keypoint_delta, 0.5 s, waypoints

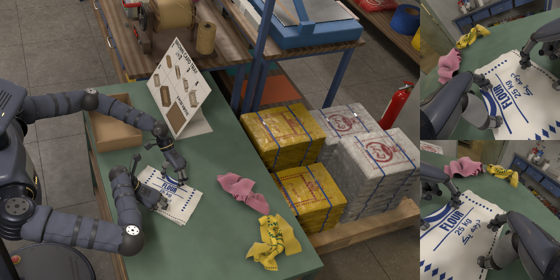R -63 1411 1005, 14 96 23, 93 -5 -37, 64, tips 15 7 124, 24 86 126, 6 86 125, -10 40 66, -22 39 60. L -4 1412 1121, -9 96 -25, -85 6 52, 64, tips 15 -7 124, 23 -86 125, 7 -86 125, -10 -40 66, -21 -39 60. Base. Camera 2270, 8 72 69, 99 -11 0

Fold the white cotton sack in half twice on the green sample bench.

R501504501495501502504500498t500499500i500500500m500500500r500500500l500500500 L500504499503499498496500503t500500500i500500500m500500500r500500500l500500500
